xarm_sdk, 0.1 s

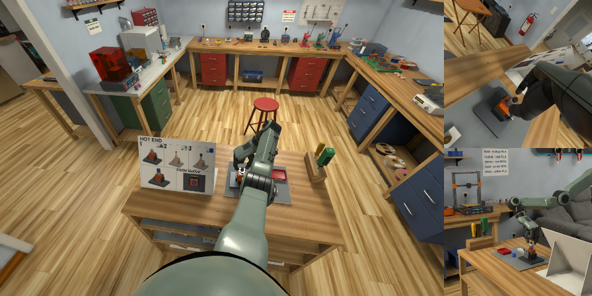R 658 -221 138, 0 0 -100, 0 100 0, 18, tips 20 30 149, 20 82 150, 8 52 85, -13 49 77. Base. Camera 110 -14 865, 69 -12 -71, -17 -98 0
arm.set_servo_cartesian([657.9, -220.9, 138.3, -179.8, 0.1, -179.9])
arm.set_gripper_position(131)
arm.move_thumb(19.8, 29.8, 148.8)
arm.move_index(20.3, 81.5, 150.1)
arm.move_middle(8.1, 51.8, 85.5)
arm.move_ring(-13.2, 48.5, 77.3)
base.move(0.0, 0.0, 0.0)

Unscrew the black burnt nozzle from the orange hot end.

arm.set_servo_cartesian([657.8, -221.0, 138.3, -179.8, 0.1, -185.6])
arm.set_gripper_position(134)
arm.move_thumb(20.0, 29.7, 148.5)
arm.move_index(20.2, 81.5, 150.1)
arm.move_middle(7.6, 52.2, 89.1)
arm.move_ring(-13.2, 48.5, 79.7)
